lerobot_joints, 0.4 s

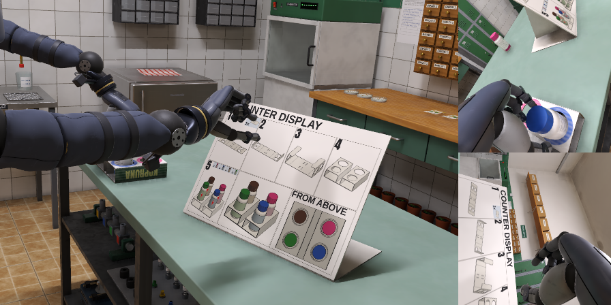R joints 21 42 -47 99 46 10 -51, 599 -120 271, 92 18 -34, 5 83 56, 20, tips 15 22 124, 15 71 125, 6 43 74, -10 40 66, -21 39 59. L joints -30 53 1 114 50 -39 -5, 367 355 107, 0 0 -100, -93 38 0, 40, tips 15 -9 124, 15 -84 125, 6 -44 74, -10 -41 64, -22 -40 58. Torso joints 931. Base. Camera 346 -1075 510, 21 94 -29, 98 -20 6
{"right_j1.pos": 21.3, "right_j2.pos": 42.0, "right_j3.pos": -47.2, "right_j4.pos": 98.5, "right_j5.pos": 45.6, "right_j6.pos": 9.8, "right_j7.pos": -50.5, "right_grip.pos": 21, "right_thumb_x.pos": 15.1, "right_thumb_y.pos": 22.4, "right_thumb_z.pos": 124.2, "right_index_x.pos": 15.0, "right_index_y.pos": 71.2, "right_index_z.pos": 125.2, "right_middle_x.pos": 6.2, "right_middle_y.pos": 43.2, "right_middle_z.pos": 73.7, "right_ring_x.pos": -9.8, "right_ring_y.pos": 40.2, "right_ring_z.pos": 66.2, "right_little_x.pos": -21.4, "right_little_y.pos": 39.2, "right_little_z.pos": 59.4, "left_j1.pos": -30.0, "left_j2.pos": 53.4, "left_j3.pos": 1.0, "left_j4.pos": 113.6, "left_j5.pos": 49.6, "left_j6.pos": -39.0, "left_j7.pos": -5.2, "left_grip.pos": 42, "left_thumb_x.pos": 15.3, "left_thumb_y.pos": -9.1, "left_thumb_z.pos": 124.2, "left_index_x.pos": 14.8, "left_index_y.pos": -84.4, "left_index_z.pos": 125.2, "left_middle_x.pos": 6.1, "left_middle_y.pos": -43.7, "left_middle_z.pos": 74.0, "left_ring_x.pos": -9.7, "left_ring_y.pos": -41.0, "left_ring_z.pos": 64.2, "left_little_x.pos": -21.9, "left_little_y.pos": -39.7, "left_little_z.pos": 58.0, "t1.pos": 930.5, "forward.pos": 0.0, "left.pos": 0.0, "turn_left.pos": 0.0}

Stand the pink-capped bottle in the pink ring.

{"right_j1.pos": 21.3, "right_j2.pos": 42.1, "right_j3.pos": -47.2, "right_j4.pos": 98.5, "right_j5.pos": 45.6, "right_j6.pos": 9.8, "right_j7.pos": -50.5, "right_grip.pos": 20, "right_thumb_x.pos": 14.9, "right_thumb_y.pos": 22.4, "right_thumb_z.pos": 124.2, "right_index_x.pos": 14.9, "right_index_y.pos": 71.3, "right_index_z.pos": 124.9, "right_middle_x.pos": 6.1, "right_middle_y.pos": 43.3, "right_middle_z.pos": 73.0, "right_ring_x.pos": -9.9, "right_ring_y.pos": 40.2, "right_ring_z.pos": 66.5, "right_little_x.pos": -21.5, "right_little_y.pos": 39.2, "right_little_z.pos": 58.8, "left_j1.pos": -34.0, "left_j2.pos": 57.3, "left_j3.pos": 8.4, "left_j4.pos": 120.5, "left_j5.pos": 51.7, "left_j6.pos": -43.6, "left_j7.pos": -0.4, "left_grip.pos": 41, "left_thumb_x.pos": 15.3, "left_thumb_y.pos": -9.5, "left_thumb_z.pos": 124.2, "left_index_x.pos": 15.1, "left_index_y.pos": -85.1, "left_index_z.pos": 125.2, "left_middle_x.pos": 6.1, "left_middle_y.pos": -43.7, "left_middle_z.pos": 74.2, "left_ring_x.pos": -9.7, "left_ring_y.pos": -40.0, "left_ring_z.pos": 66.2, "left_little_x.pos": -20.9, "left_little_y.pos": -39.7, "left_little_z.pos": 59.0, "t1.pos": 930.5, "forward.pos": 0.0, "left.pos": 0.0, "turn_left.pos": 0.0}
